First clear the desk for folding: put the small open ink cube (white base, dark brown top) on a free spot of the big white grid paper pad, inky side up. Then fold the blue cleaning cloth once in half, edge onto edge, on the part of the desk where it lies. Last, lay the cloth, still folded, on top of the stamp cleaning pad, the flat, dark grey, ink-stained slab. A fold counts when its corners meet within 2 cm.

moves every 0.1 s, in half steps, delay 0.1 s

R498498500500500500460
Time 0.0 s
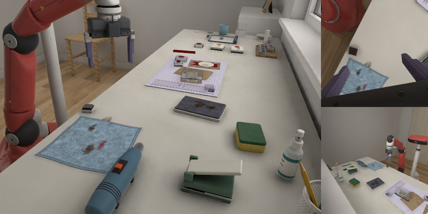C528 R465562435500600500589500546110e392549451

R487508495500486500460
R470522488500466500460
R457532483500450500473
R455536481500444500500
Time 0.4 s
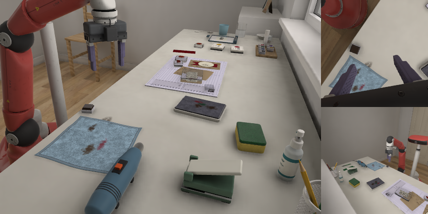C528 R461565433500600500580500560070e388548451

R453538480500442500500
R453538480500442500500
R453536480500442500500
R454536478500442500500
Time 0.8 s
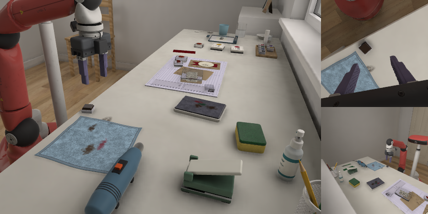C528 R452574428500600500548500588065e376546454

R453538480500444500500
R455536481500444500500
R467526485500458500500
R484512492
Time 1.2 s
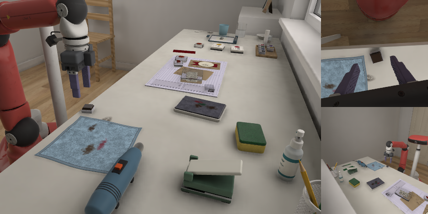C528 R443582424500600501509500600065e366546457

hold
R500498500500500500500
hold
hold
hold
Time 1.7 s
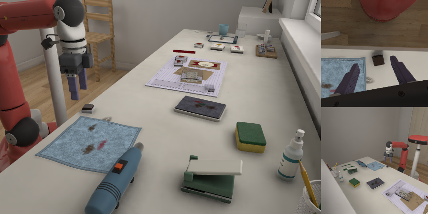C528 R442583424500600500505500600065e365546457

hold
R496498499
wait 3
R509514504500502500489
R519532507500504500500
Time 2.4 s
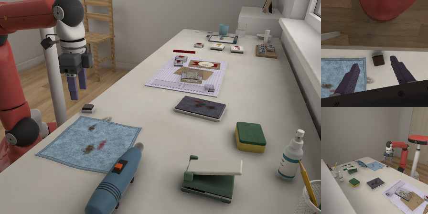C528 R442583424500600500505500600065e364546457

R521544507500504500500
R515548506500504498500
R507546504
R502538500
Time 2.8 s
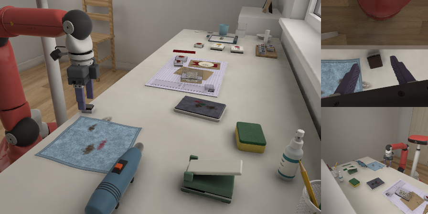C528 R446593425500600501508499600060e366546457

R500520500
R498506500498500500500
hold
R498498501500500500500
